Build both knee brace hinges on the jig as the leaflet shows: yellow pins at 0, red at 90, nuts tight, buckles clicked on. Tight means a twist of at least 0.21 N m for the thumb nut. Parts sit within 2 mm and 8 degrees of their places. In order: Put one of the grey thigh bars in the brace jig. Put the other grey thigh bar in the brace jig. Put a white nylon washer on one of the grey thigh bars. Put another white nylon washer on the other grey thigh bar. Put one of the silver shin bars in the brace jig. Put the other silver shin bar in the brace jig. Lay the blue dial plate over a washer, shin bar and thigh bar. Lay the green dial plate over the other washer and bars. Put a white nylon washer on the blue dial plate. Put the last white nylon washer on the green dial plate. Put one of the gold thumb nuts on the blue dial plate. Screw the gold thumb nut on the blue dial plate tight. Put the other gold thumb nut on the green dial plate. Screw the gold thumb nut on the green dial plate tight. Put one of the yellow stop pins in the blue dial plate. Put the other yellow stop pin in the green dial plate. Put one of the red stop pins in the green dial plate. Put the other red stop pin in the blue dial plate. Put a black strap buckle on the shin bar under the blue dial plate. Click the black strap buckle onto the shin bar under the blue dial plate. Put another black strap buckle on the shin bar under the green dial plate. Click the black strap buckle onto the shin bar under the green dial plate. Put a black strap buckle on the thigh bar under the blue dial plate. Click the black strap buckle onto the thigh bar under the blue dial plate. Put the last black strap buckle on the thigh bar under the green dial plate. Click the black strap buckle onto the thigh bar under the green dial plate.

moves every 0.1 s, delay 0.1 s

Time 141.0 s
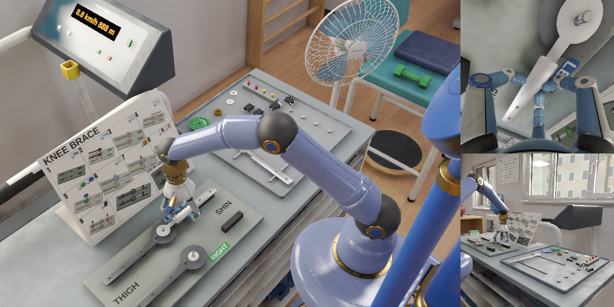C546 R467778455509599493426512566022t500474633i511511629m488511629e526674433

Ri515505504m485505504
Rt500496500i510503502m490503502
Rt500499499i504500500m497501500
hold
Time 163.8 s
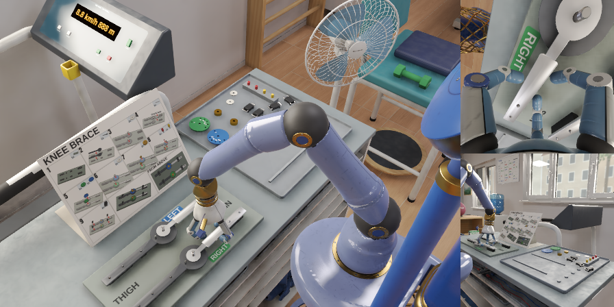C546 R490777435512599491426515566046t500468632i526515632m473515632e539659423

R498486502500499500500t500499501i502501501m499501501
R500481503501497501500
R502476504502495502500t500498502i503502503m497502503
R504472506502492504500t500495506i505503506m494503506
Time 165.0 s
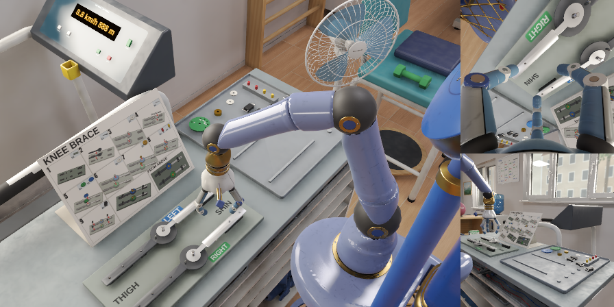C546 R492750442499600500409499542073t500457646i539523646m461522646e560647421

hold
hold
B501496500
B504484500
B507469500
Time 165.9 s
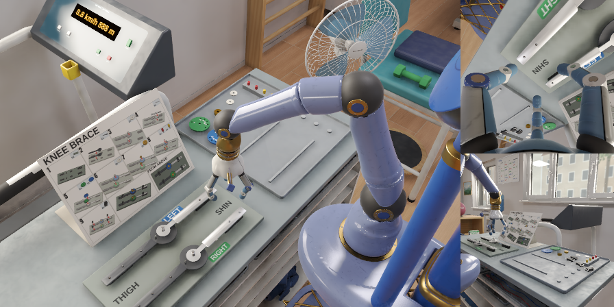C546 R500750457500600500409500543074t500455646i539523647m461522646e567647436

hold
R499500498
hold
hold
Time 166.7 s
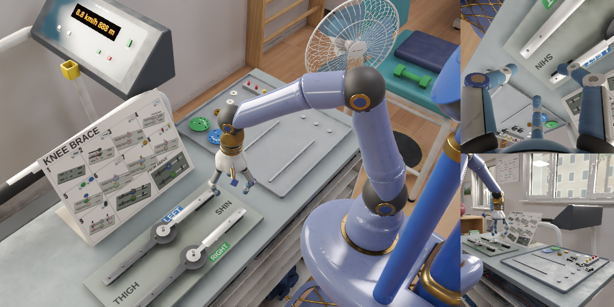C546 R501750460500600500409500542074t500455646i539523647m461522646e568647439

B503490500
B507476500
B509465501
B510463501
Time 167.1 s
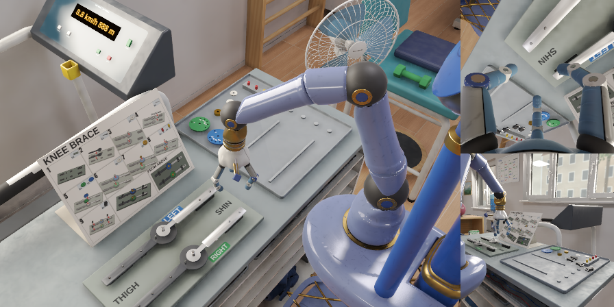C546 R504750466500600500409500542074t500455646i539523647m461522646e571647443

B508469500
B505483500
hold
hold
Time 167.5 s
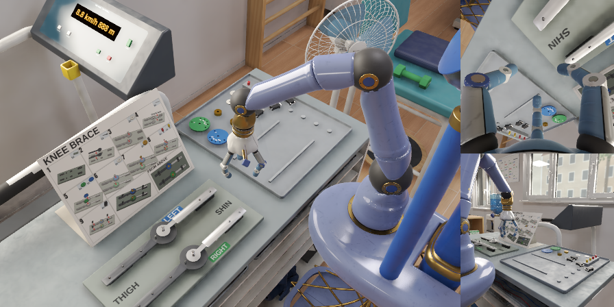C546 R509750477500600500409500542074t500455646i539523647m461522646e576647455

hold
hold
hold
hold
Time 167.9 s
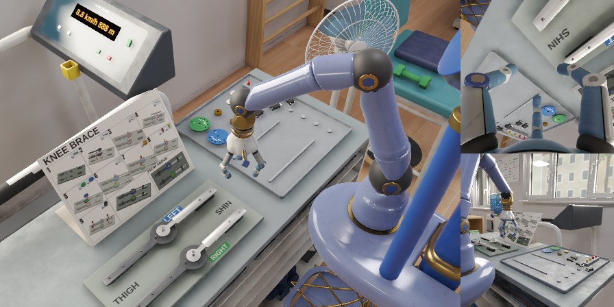C546 R509750476500600500409500542074t500455646i539523647m461522646e576647455

hold
R499500504500497500500
R498501508500494500500t500499500i501500500m499501500
R497502513500490500500
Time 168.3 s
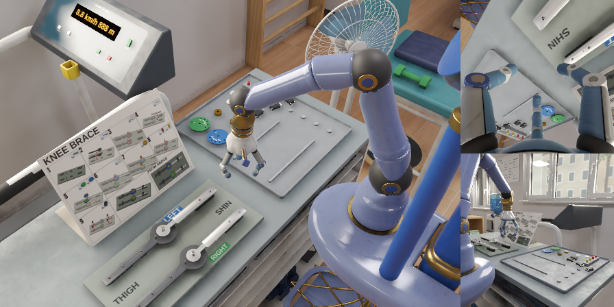C546 R508750477500600500408500539074t500455646i539523647m461522646e576647455

R496503517500487500500t500498500i501501500
R495504520500485500500i501501500
R494505521500483500500t500498500i502501500m499501500
R494505522500483500500
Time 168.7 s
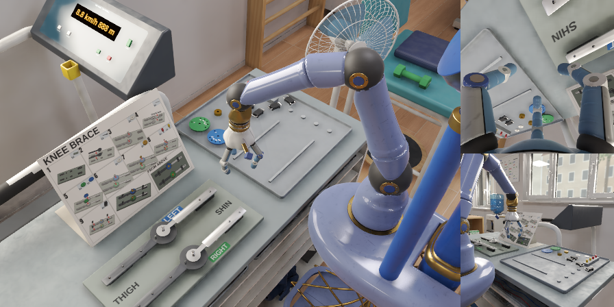C546 R506752485500600500402500520076t500454646i540523647m460523646e573649458

R494505522500483500500t500498500m498501500
R493505521501483501500
R494504521501483501500i501501500
R495504521500483500500
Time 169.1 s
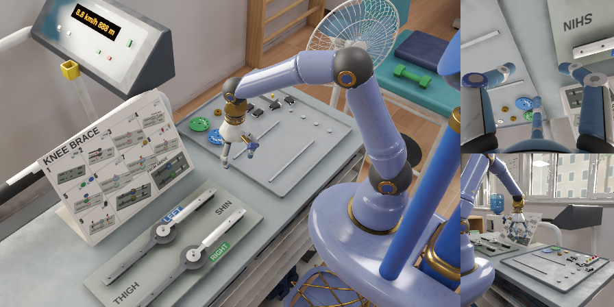C546 R503754494500600500400500494080t500452646i541524647m459524646e569652464

R494505521500483500500t500498500i502501500m498501500
R494506521500483500500
R494505520501484501500i502501500
R494505521501484501500
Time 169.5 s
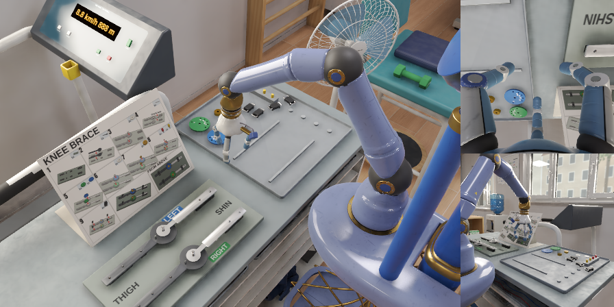C546 R500757504500600500405500468083t500450646i543525647m457525646e565655470

R494506522500483500500t500499500m499501500
R494505523500483500500i501501500
R493505522500483501500t500498500i502501500m498501500
R494505521500483501500
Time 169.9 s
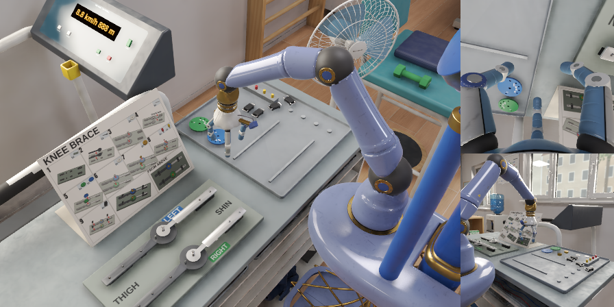C546 R497759513500600500416500445085t500449646i544525647m456525646e562660476

R494506521501484500500t500498500m498501500
R495506521501484500500
R495505521500483500500t500498500i501501500
R494504522500483501500
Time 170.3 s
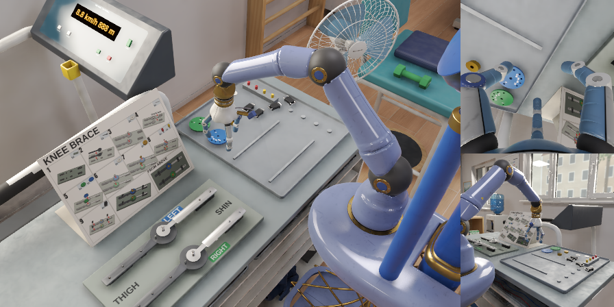C546 R494761522500600500433500426089t500447646i545526647m455526646e559665483

R493504522500483501500i502501500m498501500
R494504520501483500500
R494504521501483500500t500498500i502501500
R494505520500484501500
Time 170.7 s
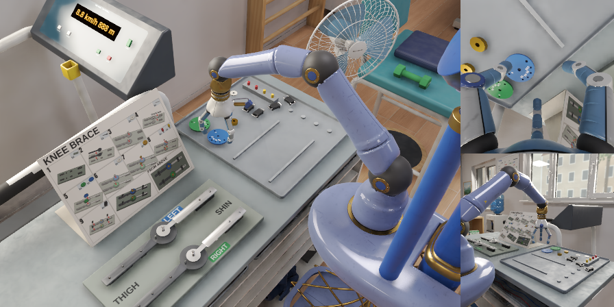C546 R491763531500600500455500411092t500446646i547527647m453527646e557671490

R495506519500485501500t500499500
R496508515501487500500
R497511512501490500500
R498513508500493501500
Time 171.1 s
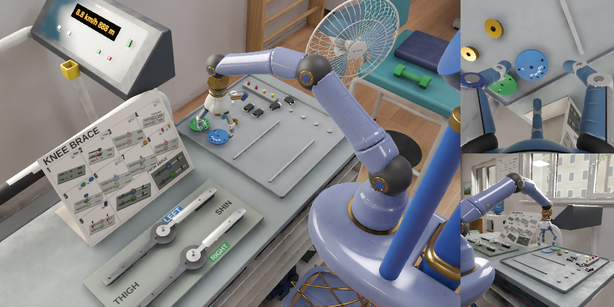C546 R489766538500600500475500403093t500445646i548527647m453527646e555678495

R499512505500495501500
R500509503500497500500
R500506502500498500500
R500504501
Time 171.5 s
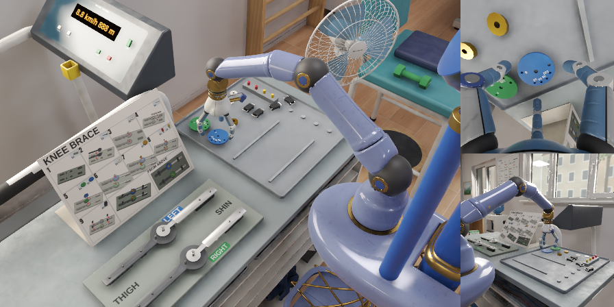C546 R488771541500600499482499402093t500445646i548527647m453527646e554682498

hold
hold
hold
R500501500
R500503500
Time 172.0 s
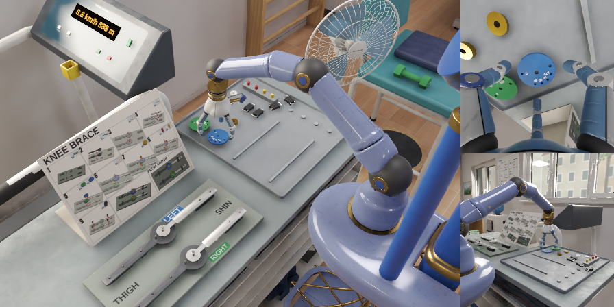C546 R488772541500600499483499402093t500445646i548527647m453527646e554683498

R500504500
R501505500
R500505500
R500505500
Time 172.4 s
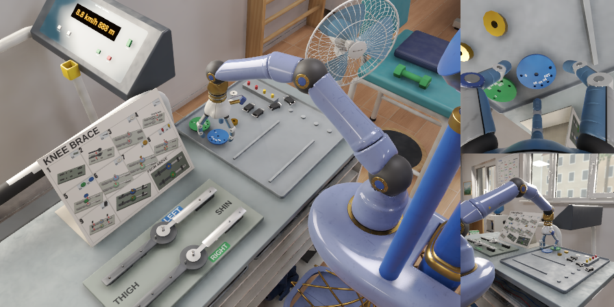C546 R489774541500600499483499402093t500445646i548527647m453527646e554683499

R500505500
R500506501
R500506501
R500505500
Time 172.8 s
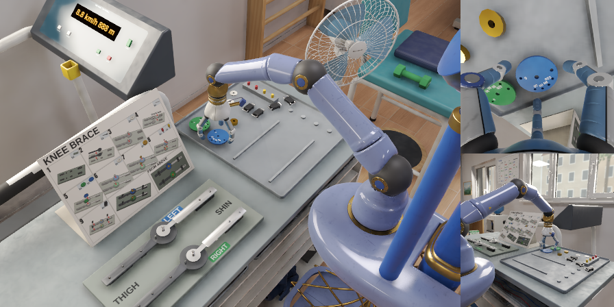C546 R488777541500600499483499402093t500445646i548527647m453527646e553685499

R500505500
R500505500
R500505501
R501504501
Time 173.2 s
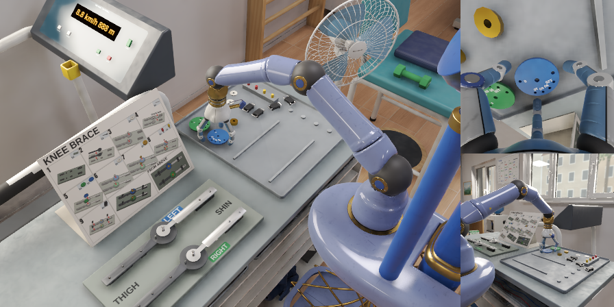C546 R488779541500600499483499402093t500445646i548527647m453527646e553686500

R500503501
R500501500
hold
hold
Rt500501500i499500500m501499500
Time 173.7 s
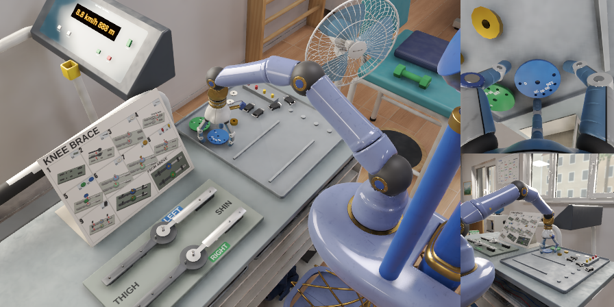C546 R488780541500600499483499402093t500445646i548527647m453527646e552686500

Rt500505500i496498500m505497500
hold
Rt500505500i496497500m505497500
Rt500505500i496497500m505497500
Rt500505500i496497500
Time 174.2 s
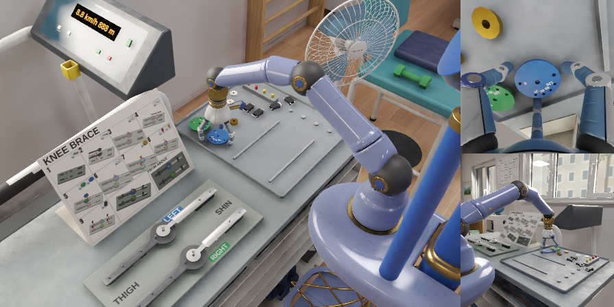C546 R488780541500600499483499402084t500450646i544525647m457525646e552686500

Rt500505500i496498500m504498499
Rt500505499i495498499m504498497
Rt500502499i498499499m502499500
Rt500504500i494497499m507496500
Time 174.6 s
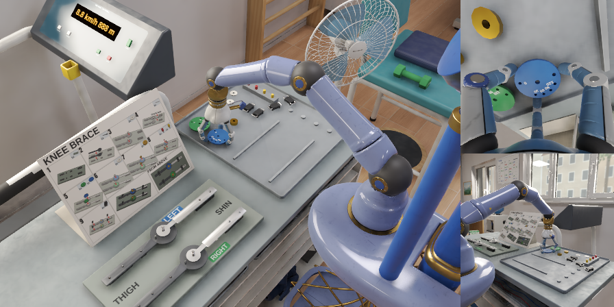C546 R488780541500600499483499402075t500455646i540523647m461522645e552686500

Rt500508500i489493499m512493499
Rt500511499i485491498m517490497
Rt500511498
Rt500511498m515491497
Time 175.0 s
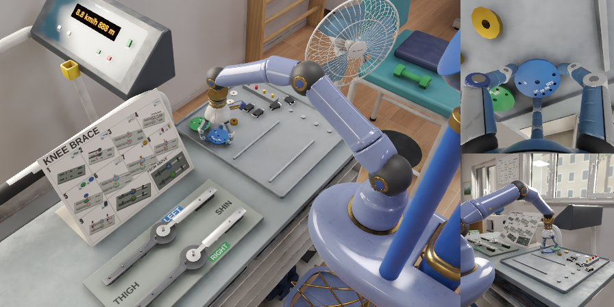C546 R488780541500600499483499402072t500456647i539522646m463521646e552686500

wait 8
R500497500
R500495500
R501492500
R501490498
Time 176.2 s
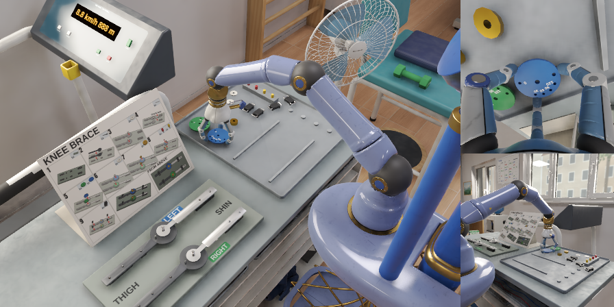C546 R488779541500600499483499402072t500456646i539522647m463521646e553686500

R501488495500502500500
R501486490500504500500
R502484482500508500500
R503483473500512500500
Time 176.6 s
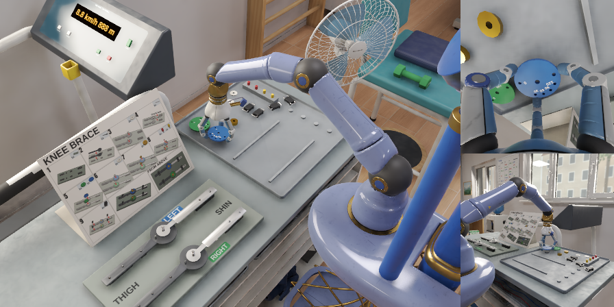C546 R489774539500600500480500402072t500456646i539522647m463521646e554682498

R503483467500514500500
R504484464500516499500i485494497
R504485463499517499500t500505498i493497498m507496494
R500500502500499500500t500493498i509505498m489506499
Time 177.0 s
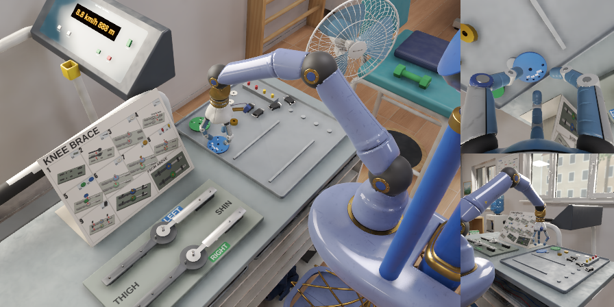C546 R490767526499600501460500408046t500466645i527515644m476514643e557671489

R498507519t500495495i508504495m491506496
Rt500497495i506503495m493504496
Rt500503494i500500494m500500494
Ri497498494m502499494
